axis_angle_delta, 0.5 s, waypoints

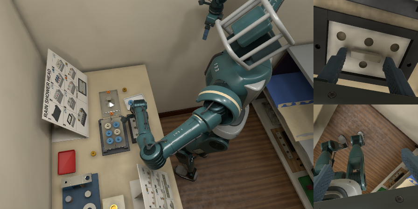R 249 -251 347, 0 0 -100, 0 -100 0, 110. L 373 285 32, 1 0 -100, 65 -76 1, 60. Base. Camera 90 779 1195, 19 -48 -85, -89 -46 6

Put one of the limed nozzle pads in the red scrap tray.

right position: 0.0 0.0 0.0
left position: 4.3 4.9 4.5; gripper: 4.0
base: 0.0 0.0 0.0
